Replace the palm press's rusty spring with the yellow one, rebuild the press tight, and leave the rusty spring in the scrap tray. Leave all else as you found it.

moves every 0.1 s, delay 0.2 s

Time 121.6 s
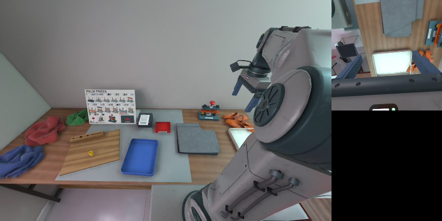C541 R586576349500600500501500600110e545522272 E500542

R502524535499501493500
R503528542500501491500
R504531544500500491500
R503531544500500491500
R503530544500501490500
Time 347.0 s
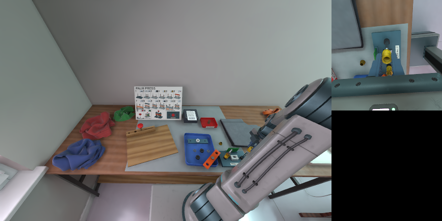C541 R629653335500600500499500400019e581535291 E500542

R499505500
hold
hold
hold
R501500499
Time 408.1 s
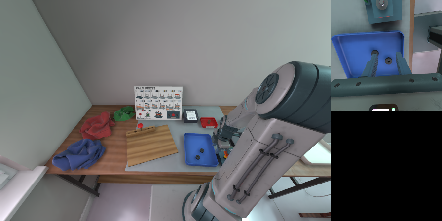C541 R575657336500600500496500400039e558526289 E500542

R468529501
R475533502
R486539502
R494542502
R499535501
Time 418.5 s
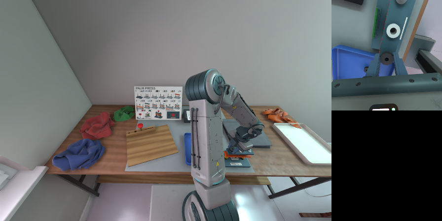C541 R602656335500600500530500405027e532544325 E500542

hold
hold
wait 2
R500501499500489500500
R500501499500475500500
R500500500500461500500
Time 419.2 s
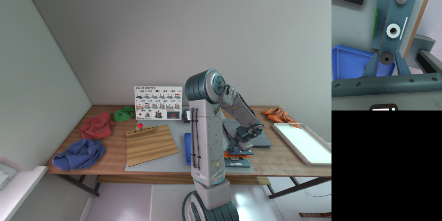C541 R602656335500600500530500405036e532544325 E500542

R500499500500451500500
R500499500500446500500
R500500500500444500500
R500500500500444500500
R500500500500445500500
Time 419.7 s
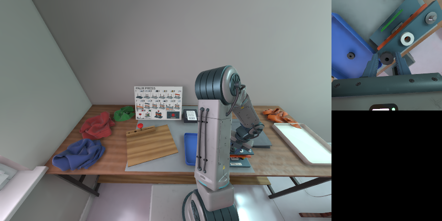C541 R602657335500600500584500445036e539538318 E500542

R500499500500445500500
R500500500500445500500
R500500500500445500500
R500500500500445500500
R500499500500444500500
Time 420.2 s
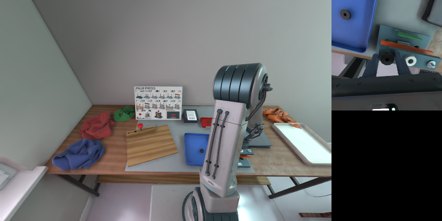C541 R602657335500600500592500539036e547533310 E500542

R500499500500444500500
R500500500500445501500
R500501500500445500500
R500501500500445500500
R500500500500445500500
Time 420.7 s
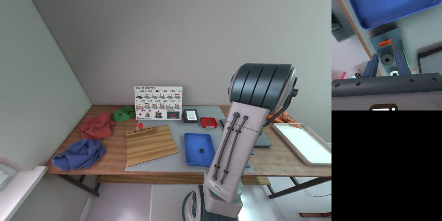C541 R602656335500600500519500598036e554531304 E500542

R500500500500445500500
R500500500500445500500
R500500500500444500500
R500499500500444500500
R500500500500445500500
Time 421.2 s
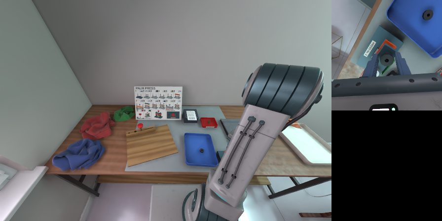C541 R601657335500600500429500571036e559530299 E500542

R500500500500445500500
R500500500500445500500
R500500500500445500500
R500500500500445500500
R500500500500444500500
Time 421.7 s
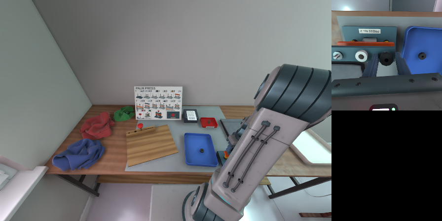C541 R601657335500600501402500481036e563529295 E500542

R500500500500444500500
R500500499500445500500
R500500500500445500500
R500500500500446500500
R500500501501455500500
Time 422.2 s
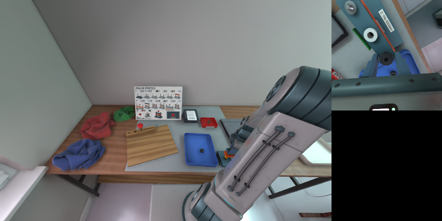C541 R602657335499600500461500408036e568529291 E500542

R500500500501466500500
R500500500500481500500
hold
hold
hold
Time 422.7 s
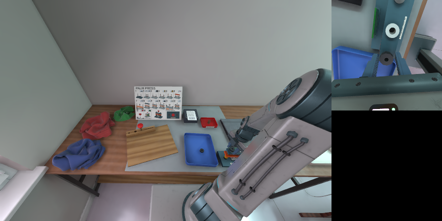C541 R602657335500600500529500404036e571530289 E500542

R500500500500500500464
hold
hold
hold
hold
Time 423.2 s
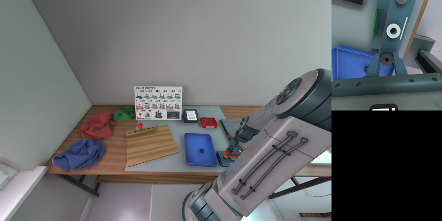C541 R602657335500600500530500405027e571530289 E500542

hold
R500500500500512500500
R500500500500525500500
R500500500500539500500
R500500500500549500500
R500500500500555500500
R500500500500556500500
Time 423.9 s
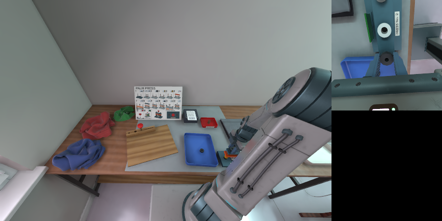C541 R602657335500600500491500400027e569530290 E500542

R500500500500555500500
R500500499500555500500
R500500499500555500500
R500500499500556500500
R500500499500556500500
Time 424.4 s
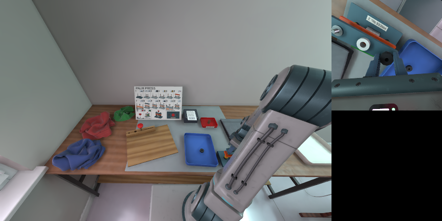C541 R602657335500600500412500452027e565529293 E500542

R500500499500556500500
R499500499500555500500
R499500499500555500500
R499500499500555500500
R499500499500555500500e488502511
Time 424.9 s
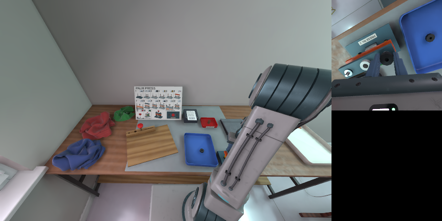C541 R602657335500600501411500546027e561530297 E500542

R499500499500556500500
R499500499500556500500
R499500499500555500500
R499500499500555500500
R499500499500555500500
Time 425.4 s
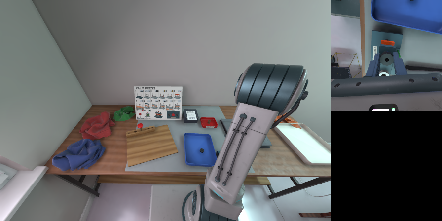C541 R602657335501600500488500599027e555531302 E500542

R499500500500556500500
R499500500500556500500
R499501500500555500500
R499500500500555500500
R499500500500555500500
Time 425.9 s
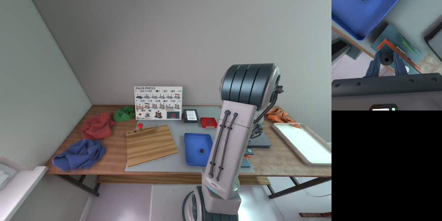C541 R602657335500600500576500565027e550532308 E500542

R499500500500556500500
R499500500500555500500
R499500500500555500500
R499500500500555500500
R499500500500556500500
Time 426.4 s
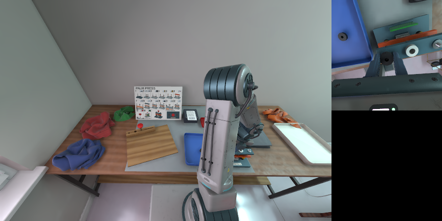C541 R602657335500600499597500474027e542536315 E500542

R500500500500554500500
R500500500500545500500
R500500500500534500500
R500500500500519500500
hold
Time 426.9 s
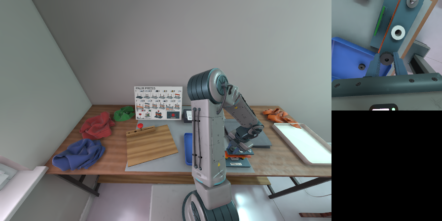C541 R602657335499600500541500409027e534543324 E500542

hold
R500500500500500500500
hold
R500500500500500500514
R500500500500500500509
hold
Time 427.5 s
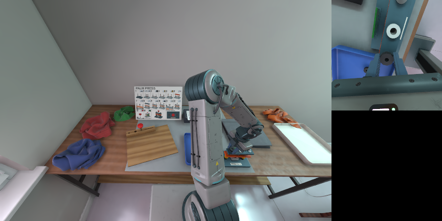C541 R602657335499600500530500405030e532545326 E500542

hold
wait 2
R500500500500488500500
R500501500500475500500
R500500500500461500500
R500500500500451500500
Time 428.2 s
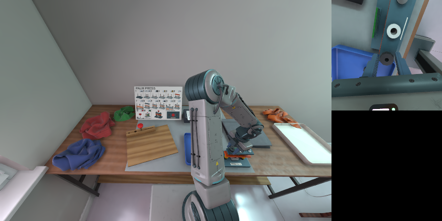C541 R602657335500600500535500406036e533544326 E500542

R500499500501446500500
R500500500501445500500
R500500500500445500500
R500500500500444500500
R500499500500444500500
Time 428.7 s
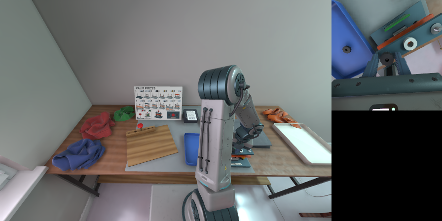C541 R602657335500600500593500463036e540538317 E500542

R500499499500445500500
R500500500500445500500
R500500500500445500500
R500499500500445500500
R500499500500445500500
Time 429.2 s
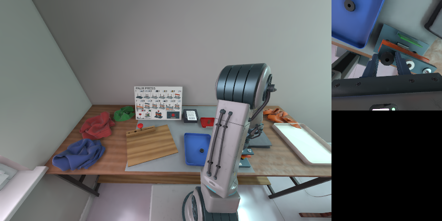C541 R602657335500600500583500556036e548533309 E500542

R500500501500445500500
R500500500500444500500
R500500500500444500500
R500500500500445500500
R500500500500445500500
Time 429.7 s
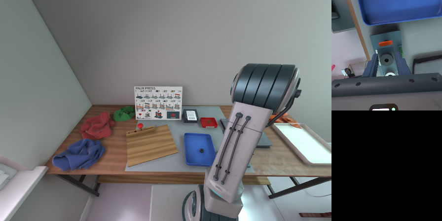C541 R602657335501600500499500600036e555531303 E500542

R500500500500445500500
R500500499500445500500
R500500500500445500500
R500500500500445500500
R500500500500444500500
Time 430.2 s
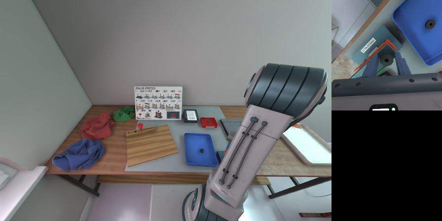C541 R602657335500600501417500556036e560530298 E500542

R500500500500444500500
R500500500500445500500
R500500500500445500500
R500500499500445500500
R500500500500445499500
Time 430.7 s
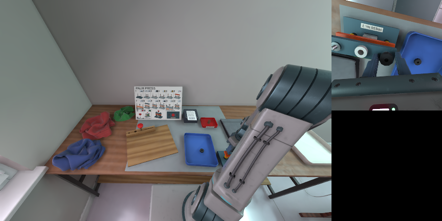C541 R602657335500600501407500462036e565530295 E500542

R500500500500445500500
R500499501500444500500
R500499500500446500500
R500500500500455500500
R499501500500466500500
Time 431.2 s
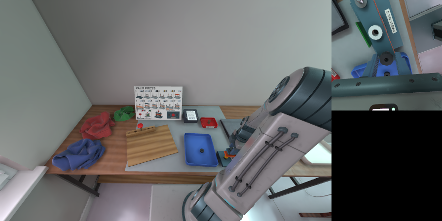C541 R602657335500600500480500402036e569530291 E500542

R500501500500481500500
hold
hold
hold
R500499500500500500464
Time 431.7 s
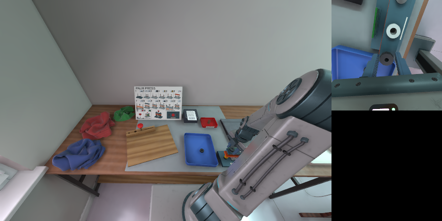C541 R602657335500600500530500405036e571530289 E500542

hold
hold
hold
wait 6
R500499500500512500500
R500499500500525500500
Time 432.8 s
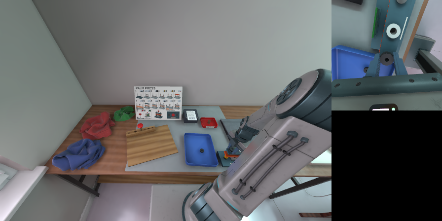C541 R602657335500600500530500405027e571530289 E500542

R500499500500539500500
R500499499500549500500
R500499499500554500500
R500499499500555500500
R500499499500556500500
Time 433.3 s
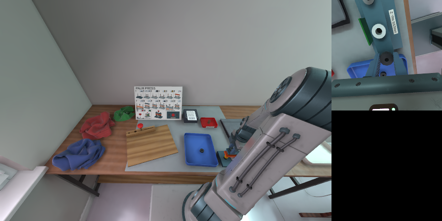C541 R602657335500600500472500404027e569530291 E500542

R500499499500556500500
R500499499500556500500
R500499499500555500500
R500499499500555500500
R500499499500556500500
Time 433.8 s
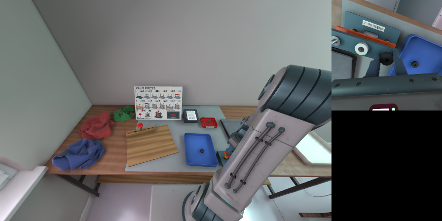C541 R602657335500600500405500470027e565530294 E500542

R500499499500556500500
R499499499500555500500
R499499499500555500500
R499499499500556500500
R499500499500556500500
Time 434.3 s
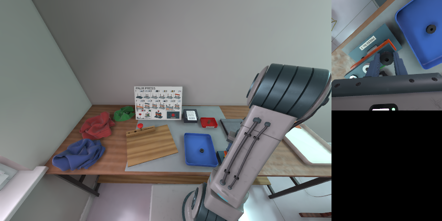C541 R602657335500600501421500562027e560530298 E500542

R499500499500555500500e487502512
R499500499500555500500
R499500499500555500500
R499500499500556500500
R499500499500556500500
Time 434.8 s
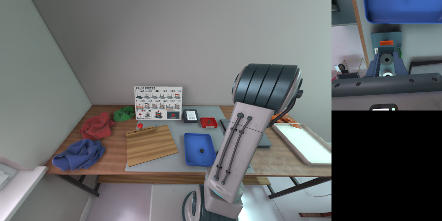C541 R602658335501600500508500600027e555531303 E500542

R499500499500556500500
R499500499500555500500
R499500500500555500500
R499500500500555500500
R499500500500556500500
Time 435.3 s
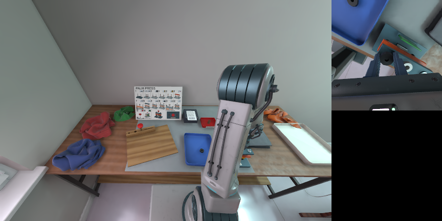C541 R602658335500600500587500549027e548533309 E500542

R499500500500556500500
R499500500500555500500
R500500500500555500500
R500500500500555500500
R500499500500554500500
